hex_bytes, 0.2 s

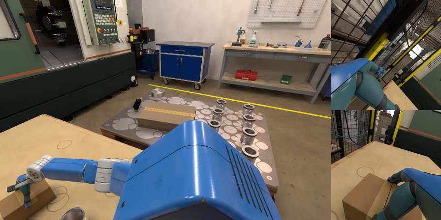R -611 649 370, -25 91 -34, -81 -1 59, 95, tips 15 -8 124, 22 102 125, 4 101 125. L -537 298 -17, -39 13 91, 91 -9 40, 96, tips 15 12 123, 21 -106 124, 4 -106 125. Base. Head -72 30. Camera 1285, 0 50 87, 100 0 0

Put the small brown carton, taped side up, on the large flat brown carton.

8368027908008008002A8800800800800800800800800800800800800800800800000800800800800800800800800800800800800800800
